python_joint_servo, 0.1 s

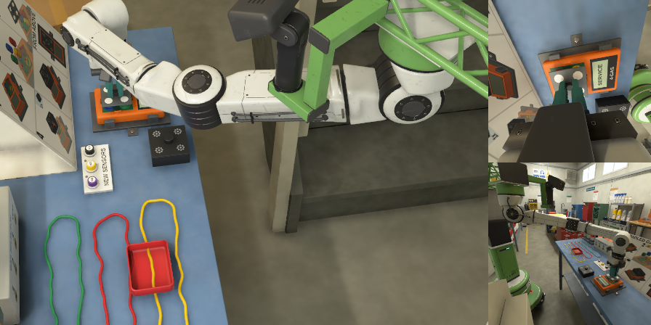R joints -49 78 85 48 -77 -86 33, 926 229 72, 0 0 -100, -54 -84 0, 12. Torso joints 450. Base. Camera -173 918 1417, 44 -45 -78, -68 -73 4
arm.servo_j([-0.856, 1.363, 1.479, 0.841, -1.352, -1.496, 0.582])
arm.gripper.move(0.012)
torso.move(0.450)
base.move(0.000, 0.000, 0.000)

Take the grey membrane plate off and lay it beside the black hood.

arm.servo_j([-0.858, 1.373, 1.472, 0.848, -1.355, -1.508, 0.579])
arm.gripper.move(0.000)
